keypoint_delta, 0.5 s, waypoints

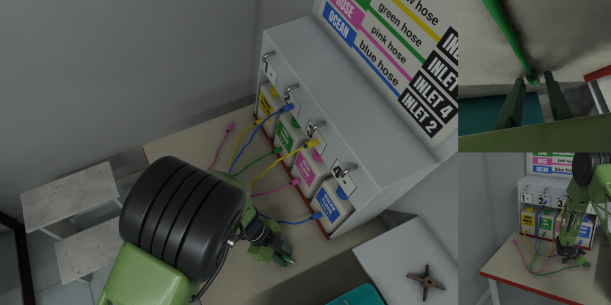R 164 1005 191, 61 73 -31, 46 0 89, 32. Base. Camera 1015, -1 88 48, 100 1 0

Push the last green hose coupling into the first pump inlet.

R500501500514501527486501472 B500500500
